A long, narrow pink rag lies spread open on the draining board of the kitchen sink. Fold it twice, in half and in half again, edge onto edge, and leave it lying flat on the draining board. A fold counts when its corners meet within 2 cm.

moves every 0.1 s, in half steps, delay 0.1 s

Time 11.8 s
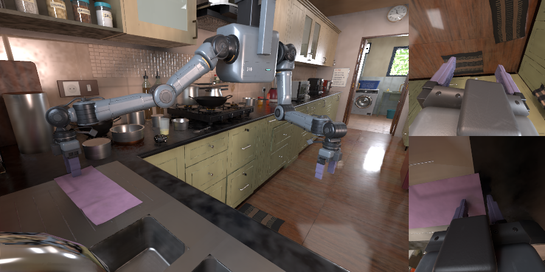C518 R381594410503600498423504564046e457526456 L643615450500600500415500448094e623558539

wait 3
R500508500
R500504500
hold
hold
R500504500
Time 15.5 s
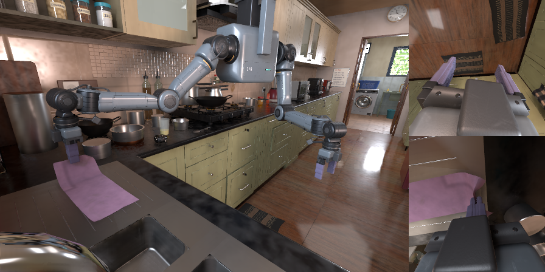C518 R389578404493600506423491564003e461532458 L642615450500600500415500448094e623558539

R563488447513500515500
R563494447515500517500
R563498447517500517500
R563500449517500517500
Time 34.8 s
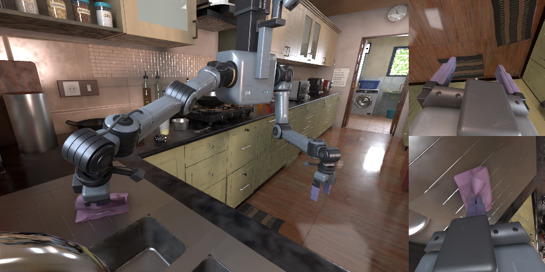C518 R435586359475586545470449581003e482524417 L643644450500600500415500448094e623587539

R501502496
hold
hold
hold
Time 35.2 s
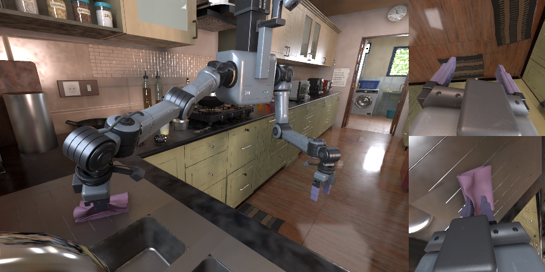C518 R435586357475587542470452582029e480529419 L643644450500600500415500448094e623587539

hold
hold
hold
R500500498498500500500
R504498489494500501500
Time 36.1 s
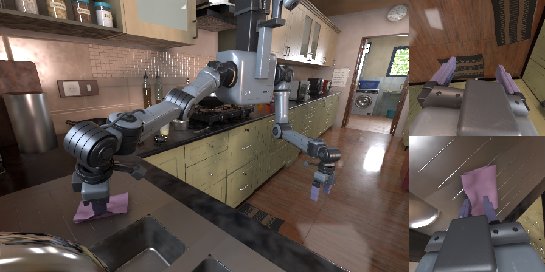C518 R437585353476591535469459586030e480531419 L643644450500600500415500448094e623587539

R519470485471496501515
R525468495469496504500
R530464502470496509523
R533466506473496513500
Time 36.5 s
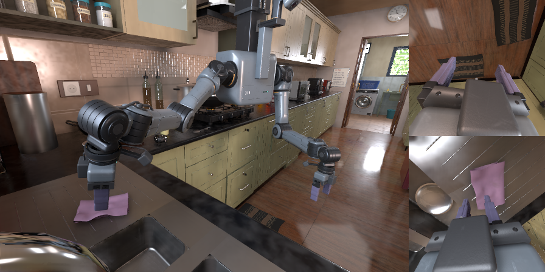C518 R441578349475596513466479592042e478545427 L643644450500600500415500448094e623587539

R539468509476496520508
R546472515477496522500
R550476518479494523506
R547478521482494521500
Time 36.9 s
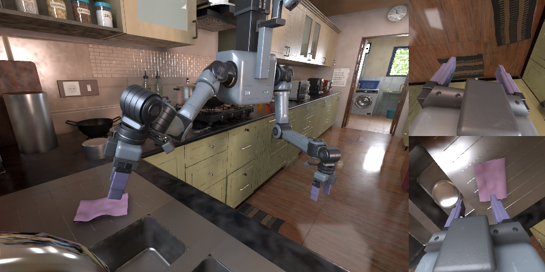C518 R450570352462592493465493593061e475556438 L643644450500600500415500448094e623587539

R545482521484496519503
R539486520489498516500
R530492516492498513500
R515496507
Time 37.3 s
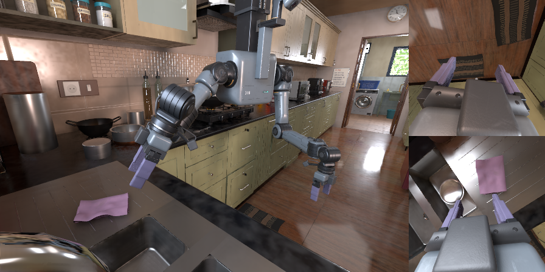C518 R460566357449584480462499593070e469559446 L643644450500600500415500448094e623587539

R504500503500500502500
hold
hold
R481502494503502493492
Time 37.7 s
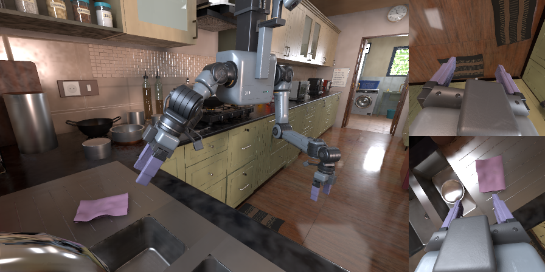C518 R461566358446581478461500592070e467559448 L643644450500600500415500448094e623587539

R460508486505504485480
R444514481508504479500
R434520481509504475466
R428526482509504473500
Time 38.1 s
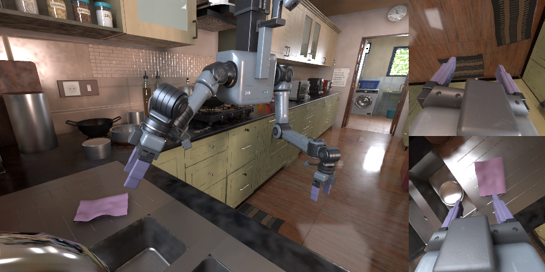C518 R454567355455587482464500593070e472560445 L643644450500600500415500448094e623587539

R426532484509502471462
R428536484509502471500
R429540487511502472481
R435546490509500473500
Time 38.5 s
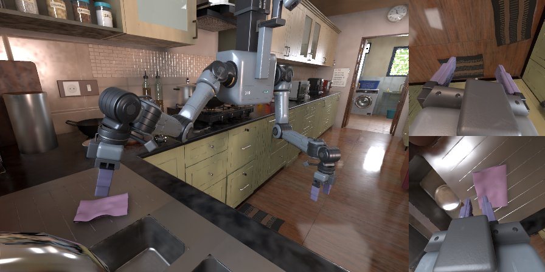C518 R438575351475596491466500594024e477555436 L643644450500600500415500448094e623587539

R442550493507500475500
R462554497505500483500
R480552496504500489500
R492544499
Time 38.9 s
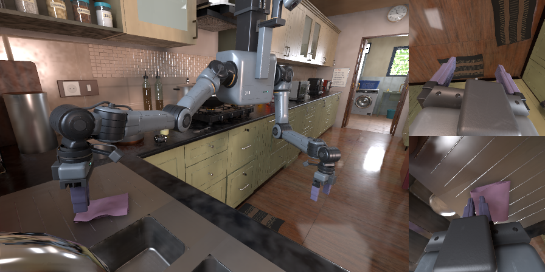C518 R426586349493600497466500594014e476543428 L642644450500600500415500448094e623587539

R496530499500500498500
R498516500
R498504500
R500502500500500500497
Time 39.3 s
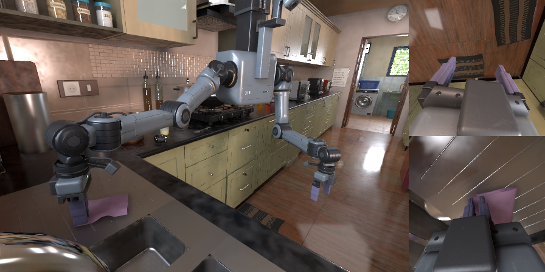C518 R425593349497600499466500594014e475540426 L643644450500600500415500448094e623587539

R502500500500500500508
R500486500
R502472500500500502500
R506456501499500506500
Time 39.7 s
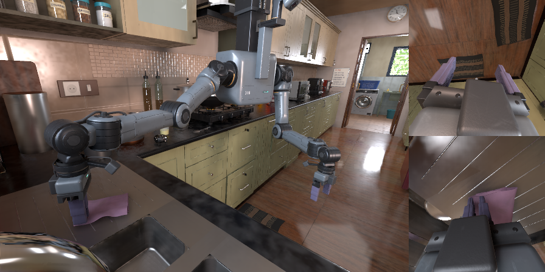C518 R425592349497600499466500594014e475540426 L643644450500600500415500448094e623587539

R514450503497500507500
R520456504496500511500
R522468504498500512500
R514484503499500506500
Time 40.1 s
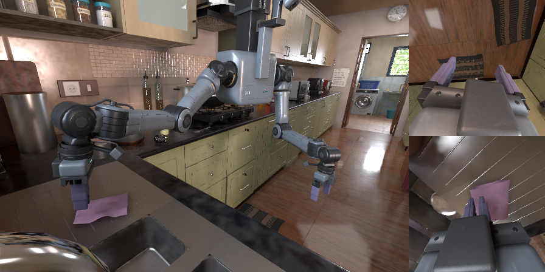C518 R428581349490599496466500594012e476545429 L643644450500600500415500448094e623587539

hold
R500500500500500500500
hold
hold
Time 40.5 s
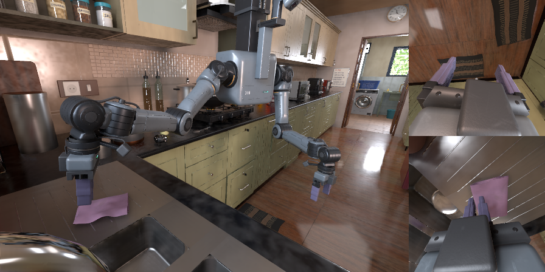C518 R430579350487599495466500594012e476548430 L642644450500600500415500448094e623587539

R516490503497500507512
R532476504495500515532
R550470507494500523500
R560466507491500527540
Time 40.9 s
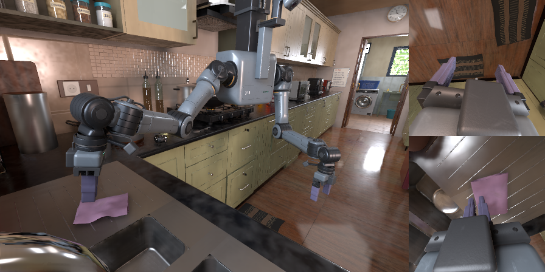C518 R433577350481598493466500594012e477552433 L642644450500600500415500448094e623587539

R568466509491500527540
R570466507491500529538
R568470507491500527500
R564476506492500523517
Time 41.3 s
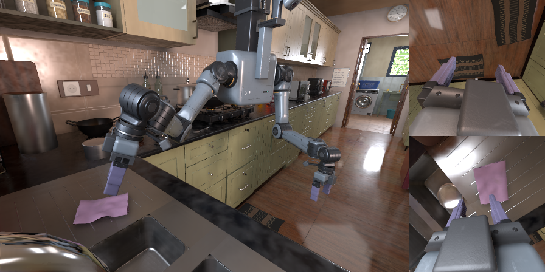C518 R448569352461591486466500594063e474558441 L643644450500600500415500448094e623587539

R552482504494500519500
R538486503495500515500
R520492502
R506498501
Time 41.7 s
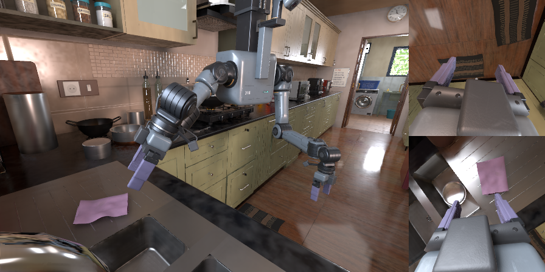C518 R460565354447583481465500594080e469556444 L643644450500600500415500448094e623587539

hold
hold
hold
hold
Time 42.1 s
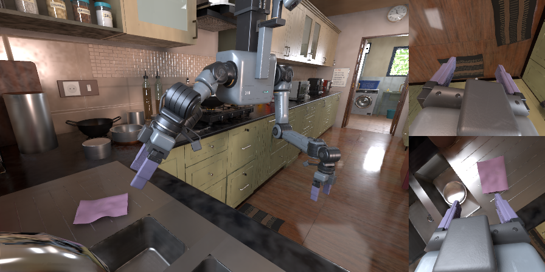C518 R460565354447583480466500594080e469556443 L643644450500600500415500448094e623587539

hold
hold
hold
hold
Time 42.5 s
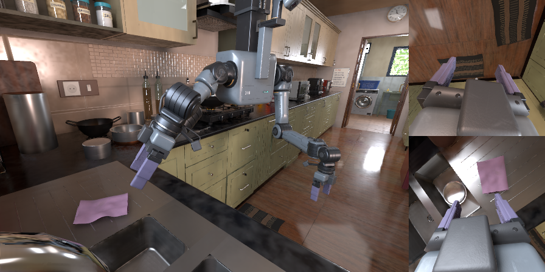C518 R460565354447583481466500594080e469556443 L643644450500600500415500448094e623587539

done
